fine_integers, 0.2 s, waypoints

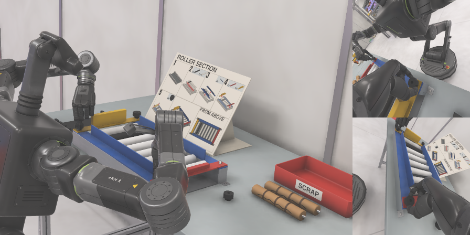R 382 -214 900, 0 1 -100, 55 84 0, 13, tips 8 26 124, 17 64 125, 6 45 63, -10 42 56, -22 41 51. L 384 253 899, 0 -1 -100, 61 79 -1, 15, tips 15 -26 124, 15 -66 125, 7 -45 62, -10 -43 56, -22 -42 51. Base. Camera -509 -1389 1598, 59 73 -33, 79 -61 6
38247,-21364,90006,-8986,-30055,-80,1312,763,2637,12355,1725,6431,12530,608,4466,6297,-988,4182,5649,-2188,4133,5099,38370,25326,89872,-10069,-29748,92,1475,1515,-2562,12419,1510,-6594,12543,680,-4479,6224,-1004,-4327,5579,-2179,-4174,5090,0,0,0

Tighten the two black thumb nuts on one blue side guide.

38323,-21467,90058,-9126,-30031,6,1333,664,2533,12356,1726,6538,12533,609,4444,6336,-976,4142,5752,-2176,4048,5217,38425,25290,89936,-10175,-29721,78,1543,1525,-2457,12422,1499,-6699,12546,680,-4431,6251,-1016,-4355,5555,-2113,-4090,5143,-3,1,-2
